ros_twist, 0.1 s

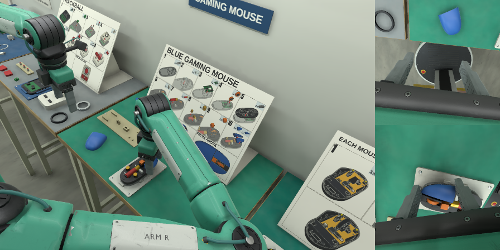R 478 -232 847, -1 -1 -100, -96 -27 2, 56. L 420 53 982, 0 0 -100, -20 -98 0, 77. Camera 76 -563 1478, 65 37 -67, 55 -83 7

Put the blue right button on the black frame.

right_twist: {linear: {x: 0.007, y: 0.025, z: -0.004}, angular: {x: 0.00, y: 0.00, z: 0.00}}
right_gripper: {position: 0.055}
left_twist: {linear: {x: 0.000, y: 0.000, z: 0.000}, angular: {x: 0.00, y: 0.00, z: 0.00}}
left_gripper: {position: 0.077}
